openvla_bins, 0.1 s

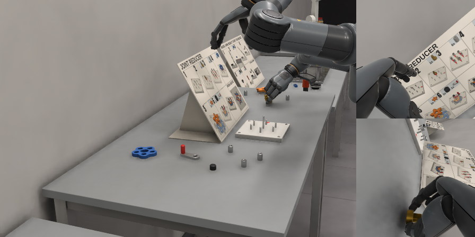R 386 -82 1939, -50 72 49, -57 15 -81, 11, tips 17 26 124, 25 62 125, 6 45 64, -14 43 56. L 185 -245 1523, 3 95 31, 91 9 -40, 96, tips 17 13 122, 29 -106 123, 6 -107 125, -18 -107 121. Camera 1373, -3 -95 -31

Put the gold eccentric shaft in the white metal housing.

128 129 128 131 126 133 0 128 128 128 128 128 128 128 128 128 128 128 128 128 128 128 128 128 128 255 128 128 128 128 128 128 128 128 128 128 128 128
